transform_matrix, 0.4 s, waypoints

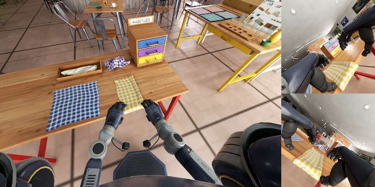R 375 -64 108, 60 22 -77, 72 26 64, 65, tips 15 7 124, 21 87 125, 4 87 125, -13 87 122, -27 89 109. L 376 65 107, 60 -22 -77, -72 27 -64, 64, tips 15 -7 124, 21 -86 125, 4 -86 125, -13 -87 122, -28 -90 109. Base. Head -6 54. Camera 103 -10 662, 58 -6 -81, -10 -100 0
right matrix: -0.340 0.721 0.604 0.375 0.940 0.260 0.220 -0.064 0.002 0.643 -0.766 0.108; gripper: 0.065; thumb: 0.015 0.007 0.124; index: 0.021 0.087 0.125; middle: 0.004 0.087 0.125; ring: -0.013 0.087 0.122; little: -0.027 0.089 0.109
left matrix: -0.344 -0.719 0.604 0.376 -0.939 0.265 -0.220 0.065 -0.002 -0.642 -0.766 0.107; gripper: 0.064; thumb: 0.015 -0.007 0.124; index: 0.021 -0.086 0.125; middle: 0.004 -0.086 0.125; ring: -0.013 -0.087 0.122; little: -0.028 -0.090 0.109
base: 0.000 0.000 0.000
head: -0.098 0.949

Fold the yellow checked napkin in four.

right matrix: -0.340 0.721 0.604 0.375 0.940 0.261 0.218 -0.063 0.000 0.642 -0.766 0.108; gripper: 0.066; thumb: 0.015 0.006 0.124
left matrix: -0.344 -0.719 0.604 0.376 -0.939 0.263 -0.222 0.066 0.000 -0.643 -0.766 0.107; gripper: 0.065; index: 0.021 -0.087 0.125; middle: 0.004 -0.087 0.125
base: 0.029 -0.068 0.165
